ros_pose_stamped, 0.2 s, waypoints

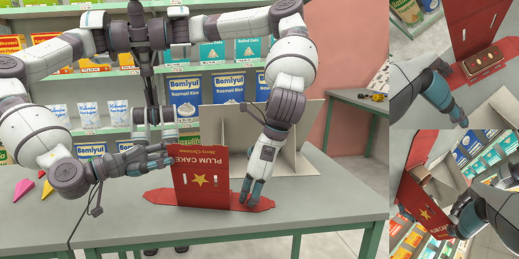R 706 133 179, 25 95 17, -96 26 -4, 29, tips 21 32 153, 30 81 154, 6 82 154. L 660 360 66, -61 -7 -79, -76 32 56, 119, tips 21 14 152, 30 -130 154, 6 -130 154. Base. Camera 1286 174 463, -94 4 -34, 7 100 -6
right_pose: {position: {x: 0.7059, y: 0.1330, z: 0.1792}, orientation: {x: -0.403, y: 0.502, z: 0.453, w: 0.617}}
right_gripper: {position: 0.0294}
right_thumb: {thumb_x: 0.0214, thumb_y: 0.0318, thumb_z: 0.1531}
right_index: {index_x: 0.0298, index_y: 0.0813, index_z: 0.1543}
right_middle: {middle_x: 0.0057, middle_y: 0.0819, middle_z: 0.1542}
left_pose: {position: {x: 0.6598, y: 0.3596, z: 0.0657}, orientation: {x: 0.560, y: -0.762, z: -0.161, w: 0.284}}
left_gripper: {position: 0.1190}
left_thumb: {thumb_x: 0.0214, thumb_y: 0.0137, thumb_z: 0.1519}
left_index: {index_x: 0.0299, index_y: -0.1296, index_z: 0.1536}
left_middle: {middle_x: 0.0060, middle_y: -0.1304, middle_z: 0.1544}
base: {forward: 0.0000, left: 0.0000, turn_left: 0.000}

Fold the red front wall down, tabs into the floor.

right_pose: {position: {x: 0.6966, y: 0.1366, z: 0.1850}, orientation: {x: -0.394, y: 0.487, z: 0.464, w: 0.626}}
right_gripper: {position: 0.0222}
right_thumb: {thumb_x: 0.0213, thumb_y: 0.0351, thumb_z: 0.1531}
right_index: {index_x: 0.0299, index_y: 0.0773, index_z: 0.1543}
right_middle: {middle_x: 0.0057, middle_y: 0.0779, middle_z: 0.1542}
left_pose: {position: {x: 0.6587, y: 0.3601, z: 0.0593}, orientation: {x: 0.557, y: -0.759, z: -0.168, w: 0.293}}
left_thumb: {thumb_x: 0.0213, thumb_y: 0.0135, thumb_z: 0.1519}
left_middle: {middle_x: 0.0046, middle_y: -0.1467, middle_z: 0.1513}
base: {forward: -0.0002, left: 0.0001, turn_left: 0.000}
